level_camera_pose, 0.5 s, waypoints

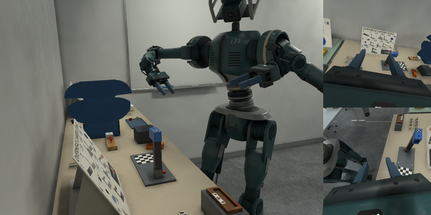R 24 209 1291, 51 64 -58, -74 -1 -67, 49. L 252 122 878, -94 30 -16, -16 1 99, 65. Base. Camera 526, -1 22 98, 100 3 0
R506552573551564442426499433049 L563531469406530484484501599065 B500500500

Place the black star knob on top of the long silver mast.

B482449536
